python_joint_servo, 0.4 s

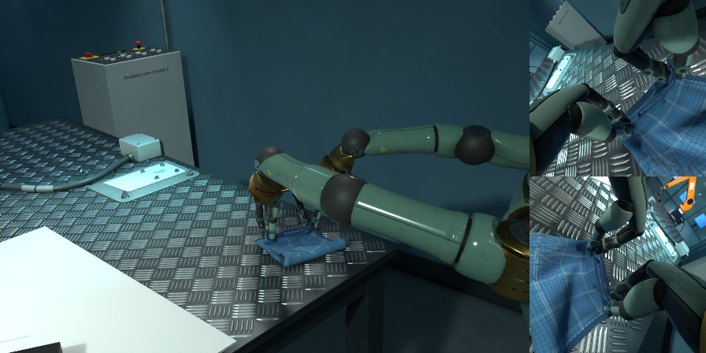R joints 101 -19 73 28 96 57 -149, 534 85 834, -2 0 -100, 95 33 -2, 0, tips 13 31 105, 17 44 106, 4 41 106. L joints 106 24 64 46 -62 -54 -7, 566 170 832, -7 3 -100, -91 41 8, 0, tips 14 -32 105, 18 -43 106, 3 -41 106. Torso joints 537. Camera -163 804 1344, 70 -61 -37, -67 -74 -7
right.servo_j([1.758, -0.323, 1.266, 0.481, 1.668, 0.999, -2.606])
right.gripper.move(0.000)
right.move_thumb(0.013, 0.031, 0.105)
right.move_index(0.017, 0.044, 0.106)
right.move_middle(0.004, 0.041, 0.106)
left.servo_j([1.845, 0.418, 1.110, 0.805, -1.077, -0.935, -0.131])
left.gripper.move(0.000)
left.move_thumb(0.014, -0.032, 0.105)
left.move_index(0.018, -0.043, 0.106)
left.move_middle(0.003, -0.041, 0.106)
torso.move(0.537)

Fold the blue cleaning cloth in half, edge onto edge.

right.servo_j([1.752, -0.311, 1.257, 0.510, 1.658, 0.987, -2.587])
right.gripper.move(0.008)
right.move_thumb(0.012, 0.028, 0.104)
right.move_index(0.018, 0.051, 0.105)
right.move_middle(0.004, 0.051, 0.105)
left.servo_j([1.824, 0.404, 1.112, 0.771, -1.073, -0.928, -0.151])
left.gripper.move(0.007)
left.move_thumb(0.013, -0.027, 0.104)
left.move_index(0.018, -0.051, 0.106)
left.move_middle(0.003, -0.051, 0.106)
